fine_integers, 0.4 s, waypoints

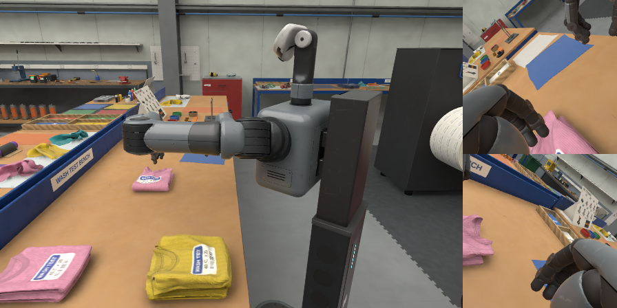R 568 -133 148, 20 -5 -98, 94 -25 21, 32, tips 17 22 123, 26 71 125, 6 72 124, -15 72 121. L 668 64 149, 5 -8 -100, -45 89 -9, 31, tips 17 -23 124, 26 -71 125, 6 -70 125, -15 -71 121. Base. Camera -285 821 606, 55 -76 -35, -81 -59 1
56775,-13302,14811,23584,18081,1944,3226,1658,2240,12324,2570,7082,12455,560,7151,12430,-1478,7154,12108,66792,6374,14905,-7262,30271,-1346,3090,1658,-2330,12371,2570,-7092,12499,560,-7047,12482,-1469,-7052,12090,0,0,0

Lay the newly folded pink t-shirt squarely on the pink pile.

56714,-13315,14851,23579,18078,1960,3247,1670,2266,12323,2542,7090,12452,560,7158,12427,-1470,7161,12104,66701,6275,14936,-7325,30265,-1345,3112,1667,-2331,12376,2533,-7102,12496,560,-7109,12477,-1443,-7060,12086,2929,246,1759
